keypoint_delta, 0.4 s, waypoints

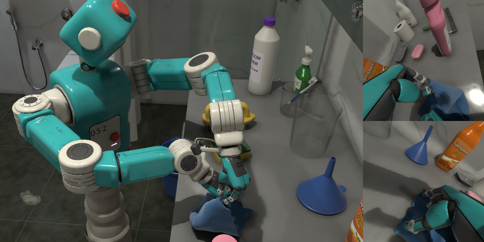R 101 619 582, 12 94 32, 91 3 -40, 36, tips 10 -1 83, 10 62 83, 4 29 49, -6 26 43, -14 26 39. L 84 530 485, -32 95 -3, -63 -18 75, 0, tips 8 -26 81, 11 -36 82, 4 -30 42, -6 -28 37, -14 -28 34. Camera 654, 0 58 82, 100 -1 0

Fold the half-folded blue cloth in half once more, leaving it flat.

R503501497490497499478501512t500505499i500494499m500500500r500500500l500500500 L500500500t504487495i501510496m500500500r500500500l500500500
